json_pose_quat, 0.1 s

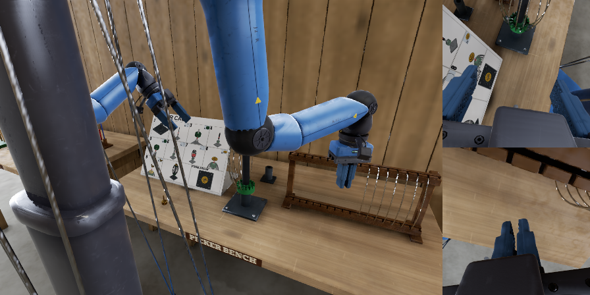R 353 -454 933, 0 0 -100, 42 -91 0, 8. L 353 83 1057, 6 -67 -74, -100 -9 0, 94. Base. Camera -331 -381 1309, 84 38 -40, 40 -92 -3
{"right": {"position": [0.353, -0.454, 0.933], "rotation": [0.000, 0.977, 0.215, 0.001], "gripper": 0.008}, "left": {"position": [0.353, 0.083, 1.057], "rotation": [0.243, 0.689, -0.629, 0.265], "gripper": 0.094}, "base": [0.000, 0.000, 0.000]}

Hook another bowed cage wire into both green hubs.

{"right": {"position": [0.353, -0.474, 0.927], "rotation": [0.000, 0.991, 0.137, 0.001], "gripper": 0.009}}
